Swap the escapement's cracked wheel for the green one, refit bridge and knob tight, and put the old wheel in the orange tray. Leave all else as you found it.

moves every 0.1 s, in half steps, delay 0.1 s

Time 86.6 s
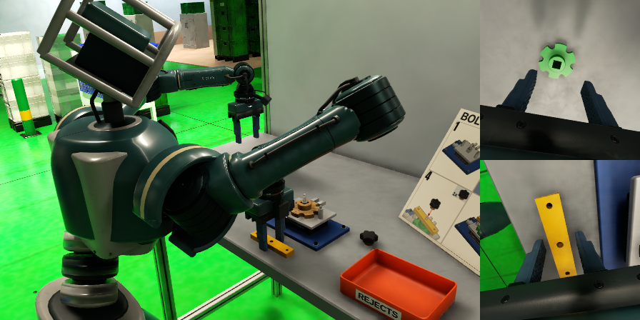C522 R511637460500600500576500565042e548543407 L500613577500600500420500440062e426560564

R501476502
R501470502
R500468500
R500464500500500500505
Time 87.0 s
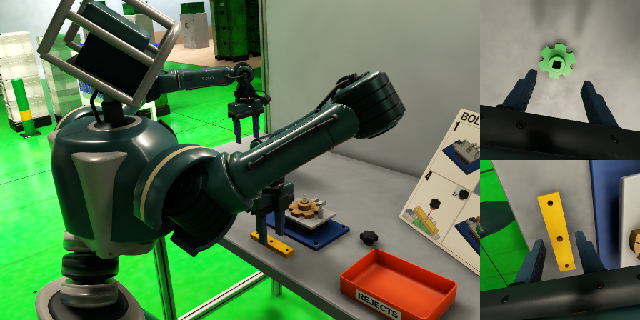C522 R511632460501600500576500565042e547541405 L500613577500600500420500440062e426560564

R502460503
R505454504500500500506
R508450504
R510450508e495492482
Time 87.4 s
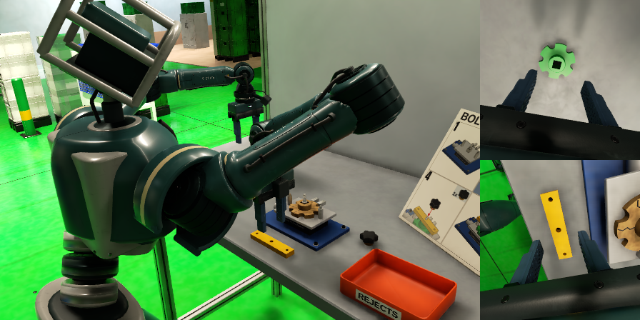C522 R512623460501600500576500565050e545537400 L500613577500600500420500440062e426560564

R512456511
R516464513 L501502502
R522472519 L501504502
R530478523500500500505 L501510502500500500497
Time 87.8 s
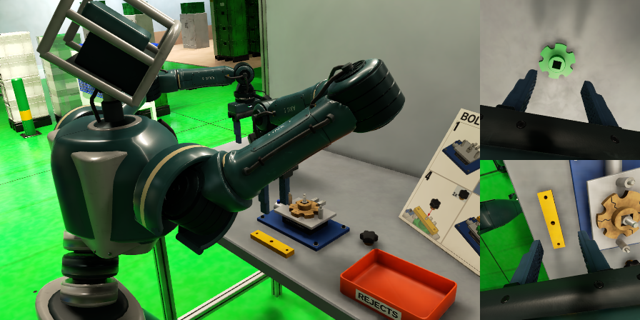C522 R515613462501600500576500565050e544536397 L500613577500600500420500440062e426560564

R538482528 L501516502
R538486532 L499520503500500500496
R536492533 L501520504
R534498530 L502522503500502500500
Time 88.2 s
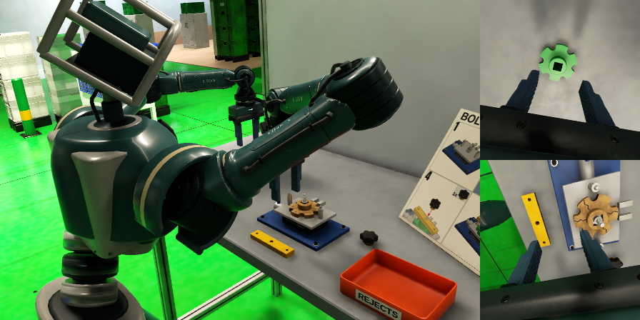C522 R522609469500600500576500565055e544535399 L500616578500600500420500440057e426561564

R532502527e508510519 L502526503
R530506523 L501528504500500500496
R528512525500500500503 L501526504500500500500
R524518522 L499526503
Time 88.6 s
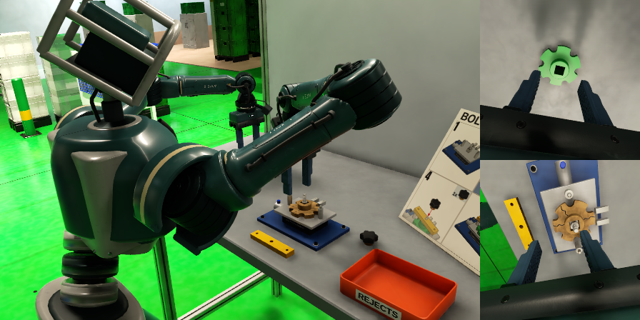C522 R529609475500600500576500565055e545537403 L500621579500600500420500440053e426564565

R517518515500500500496 L501524502
R510518508 L500520500
R504518502 L500520500
R500520500 L501522502
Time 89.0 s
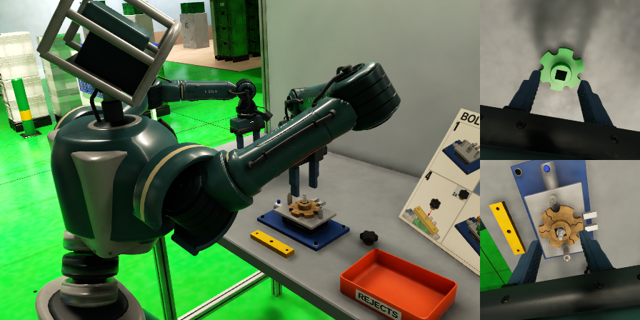C522 R533613478500600499576500565052e546539407 L501626579500600500420500440053e427566565

R500524500 L501522502
R500526500 L500520500
R499524498 L499518498
R497522499 L498516501
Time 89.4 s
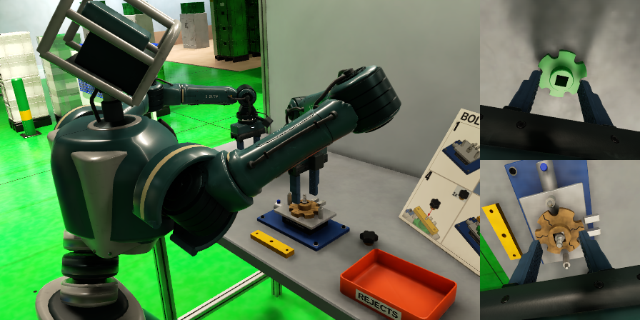C522 R533618478500600499576500565052e547540408 L501631579500600500420500440053e427568565

R498520501e505512504 L498514501
R501516502 L500512500
R501510502 L502508499
R500506500 L502504499
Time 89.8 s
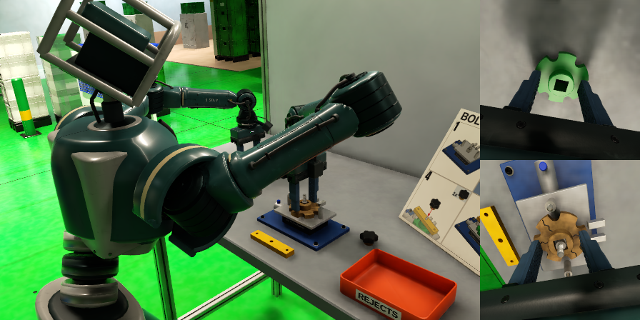C522 R533622478500600499576500565052e548542409 L500634579500600500420500440053e427570565

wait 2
R500500500
hold
R500500500500500500494 L498500501500500500493
hold
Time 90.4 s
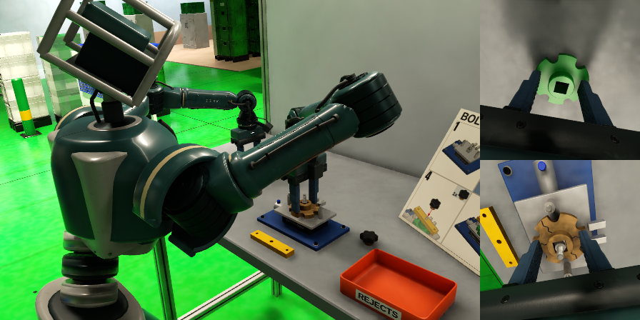C522 R533623478500600500576500565052e548543409 L501635579500600500420500440053e427570565

R500500500500500500460 L496500501500500500460
R500500500500500500460 L497500499500500500460
R500500500500500500463 L500500500500500500463
hold
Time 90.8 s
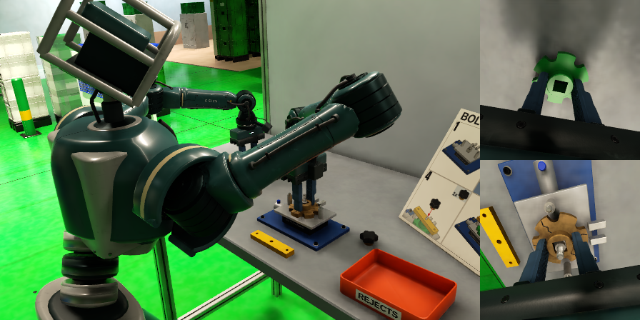C522 R533623478500600500576500565033e548543409 L500635579500600500420500440033e427570565

L500498500
R502498499 L500496500
R502492499 L500492500
R500486500 L500488500e499488498
R500482500 L500484500
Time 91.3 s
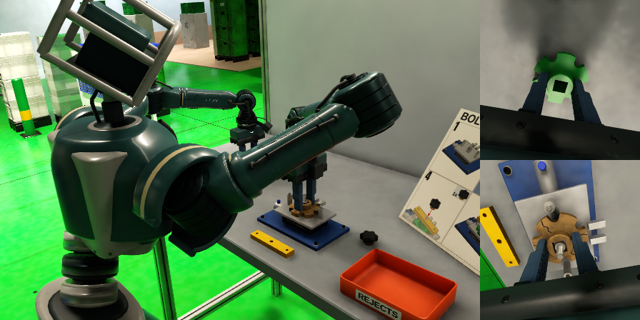C522 R533623478500600500576500565033e548542409 L500634579500600500420500440033e427570565

R500478500 L500482500
R501474502 L500480500
R503474501 L500476500
R500474500 L500476500
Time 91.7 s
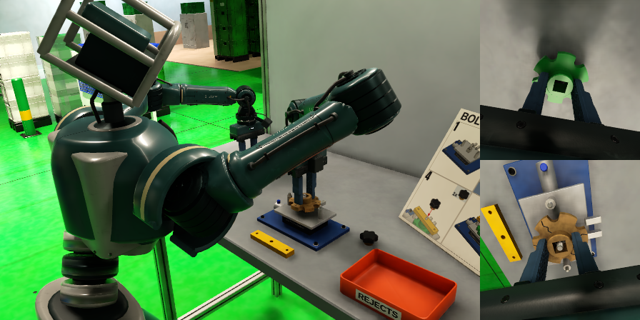C522 R533618478500600500576500565033e547541408 L500631579500600500420500440033e426567565

R499474498 L500476500
R500474500 L499476498
R500476500 L499478498
R500478500 L500480500
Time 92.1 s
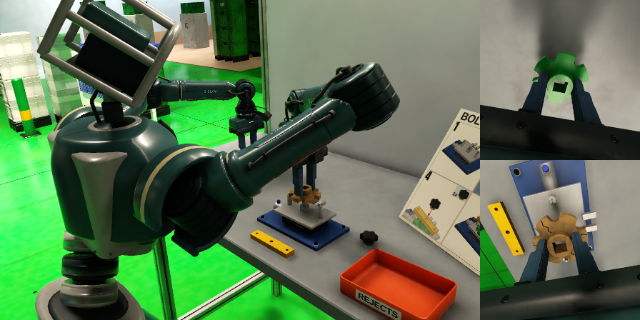C522 R533613478500600500576500565033e546538407 L500626579500600500420500440033e426565565

R500480500 L499484503
R500484500 L498488501
R500490500 L499492498
hold
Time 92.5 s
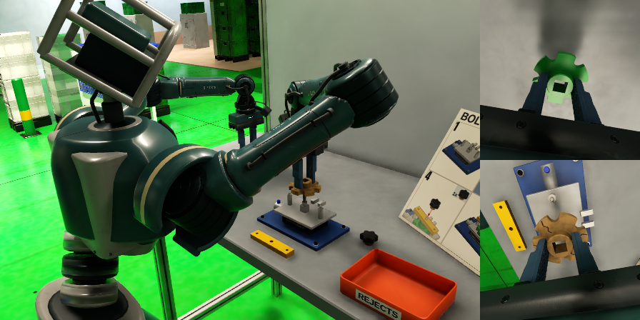C522 R533608478500600500576500565033e545537406 L500622579500600500420500440033e426564565

hold
hold
R504498492e505506489 L502496496500504500500
R510498479 L503492493500506500500
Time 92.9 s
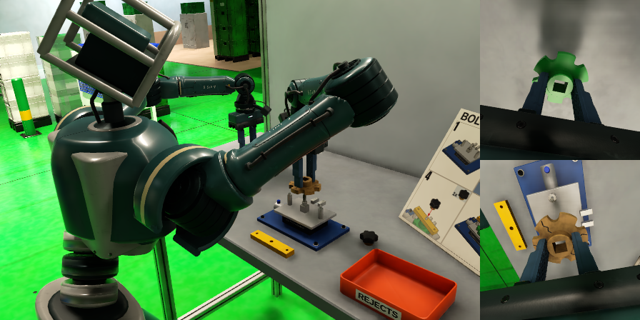C522 R533608478500600500576500565033e545537406 L500621579500600500420500440033e426564565

R519496463 L504486488500510500500
R525494450 L504482485500516500500
R530492440 L504480481500520500500
R532492436 L506480477500520500500
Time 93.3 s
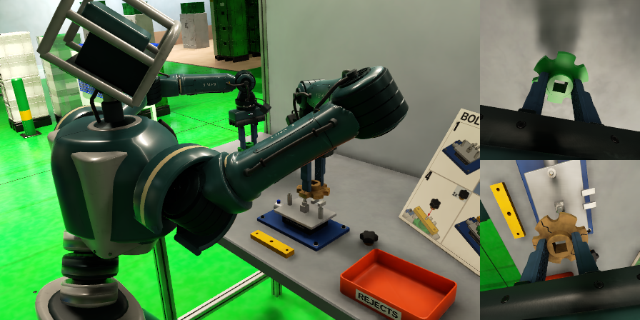C522 R538607469500600500576500565033e546539397 L501618576500600500414500449033e426562564

R532496433e499528429 L507480474500520500500
R534498435 L507480474500522500500
R532500436 L506482472500524500500
R532500436 L504484466500524500500
